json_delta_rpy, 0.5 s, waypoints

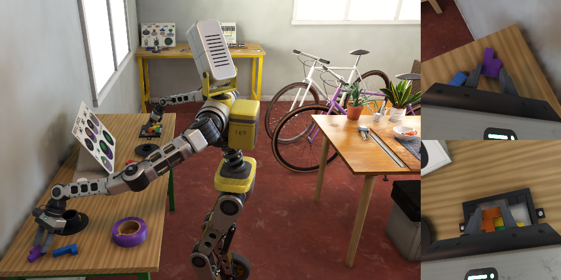R 589 -450 39, 57 16 -81, 27 -96 0, 39. L 578 576 28, 23 55 -81, 92 -39 0, 40. Base. Camera -242 1371 951, 20 -87 -45, -97 -23 0

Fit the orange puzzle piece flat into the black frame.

{"right": {"position": {"x": 0.0, "y": -0.5, "z": -8.3}, "rotation": {"roll": 0.1, "pitch": -0.1, "yaw": 0.0}, "grip": 0.50}, "left": {"position": {"x": -0.1, "y": 0.4, "z": 0.0}, "rotation": {"roll": 0.0, "pitch": 0.0, "yaw": 0.1}, "grip": 0.27}, "base": {"forward": 0.0, "left": -0.1, "turn_left": 0.0}}
